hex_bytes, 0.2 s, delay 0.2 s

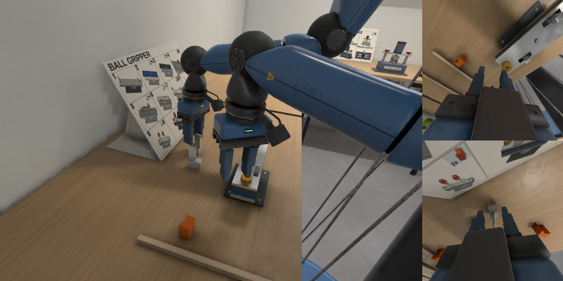R -31 370 618, 0 100 0, 54 0 84, 40. L 69 301 376, 0 100 0, 95 0 30, 36. Base. Camera 426, 3 52 85, 100 -6 0

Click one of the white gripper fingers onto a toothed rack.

8027FF83280080080094D7E573B80C8027FE6678FD800800800
